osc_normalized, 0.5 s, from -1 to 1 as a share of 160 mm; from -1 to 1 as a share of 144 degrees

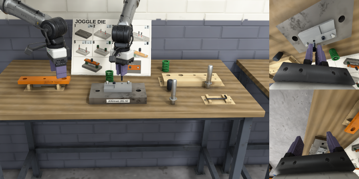R 55 -224 174, -1 0 -100, -98 -18 1, 70. L -7 55 114, 0 0 -100, -76 -65 0, 12. Base. Camera 1181 -300 636, -85 30 -44, 32 95 2

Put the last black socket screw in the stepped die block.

[0.000, 0.000, 0.000, 0.000, 0.000, 0.000, -0.49, 0.008, 0.004, -0.063, 0.000, 0.000, 0.000, 1.00, 0.000, 0.000, 0.000]
